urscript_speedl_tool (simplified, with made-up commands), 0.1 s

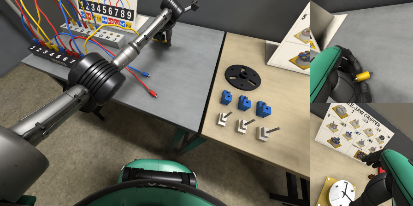R 516 34 89, 0 100 1, 58 -1 82, 96, tips 15 -12 123, 21 106 124, 4 106 125, -13 107 122, -28 104 102. L 48 374 565, 12 99 5, 40 0 -92, 14, tips 18 -26 107, 17 -67 108, 6 -43 74, -10 -40 66, -21 -39 60. Base. Head 5 48. Camera 381, -2 87 49, 100 2 0

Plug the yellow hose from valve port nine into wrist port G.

right: speedl(in_tool([0.000, 0.000, 0.000, 0.00, 0.00, 0.00]), a=5)
right: rq_move(0)
right: set_thumb([0.000, 0.000, 0.000])
right: set_index([0.000, 0.000, 0.000])
right: set_middle([0.000, 0.000, 0.000])
right: set_ring([0.000, 0.000, 0.000])
right: set_little([0.000, 0.000, 0.000])
left: speedl(in_tool([-0.003, 0.000, 0.005, 0.00, 0.00, 0.00]), a=5)
left: rq_move(217)
left: set_thumb([0.000, 0.000, 0.000])
left: set_index([0.000, 0.000, 0.000])
left: set_middle([0.000, 0.000, 0.000])
left: set_ring([0.000, 0.000, 0.000])
left: set_little([0.000, 0.000, 0.000])
set_base([0.000, 0.000, 0.00])
set_head([0.00, 0.00])
